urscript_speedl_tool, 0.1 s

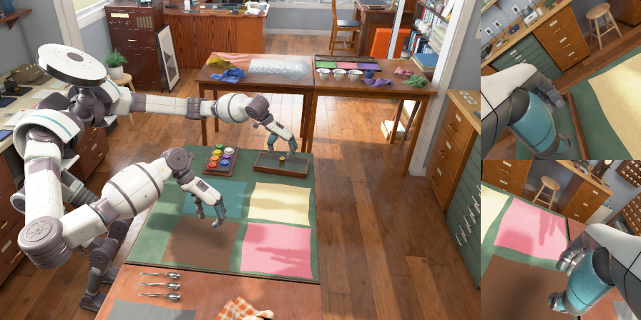R -112 914 1018, 0 100 0, 88 0 -47, 43, tips 21 26 154, 30 90 155, 6 90 154. L 186 931 1467, 0 100 -1, -99 0 13, 50, tips 21 -23 153, 30 -93 154, 6 -93 154. Base. Camera 1849, 0 55 84, 100 0 0

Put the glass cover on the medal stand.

speedl(in_tool([0.000, 0.000, 0.000, 0.00, 0.00, 0.00]), a=5) # right
rq_move(162) # right
set_thumb([0.000, 0.000, 0.000]) # right
set_index([0.000, 0.000, 0.000]) # right
set_middle([0.000, 0.000, 0.000]) # right
speedl(in_tool([-0.070, -0.017, 0.024, 0.00, 0.01, -0.36]), a=5) # left
rq_move(147) # left
set_thumb([0.000, 0.000, 0.000]) # left
set_index([0.000, 0.000, 0.000]) # left
set_middle([0.000, 0.000, 0.000]) # left
set_base([0.000, 0.000, 0.00])
